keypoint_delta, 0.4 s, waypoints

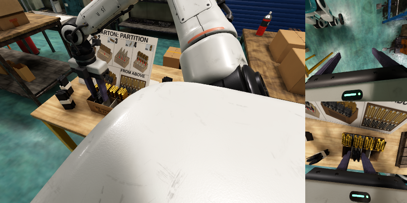R -222 410 427, 0 100 0, 93 0 -37, 43. L -446 158 -409, 0 100 0, -34 0 -94, 128. Base. Head -70 46. Camera 503, 0 72 70, 100 0 0

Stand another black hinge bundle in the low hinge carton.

R511438501502499505498499496 L500500500 B500500500
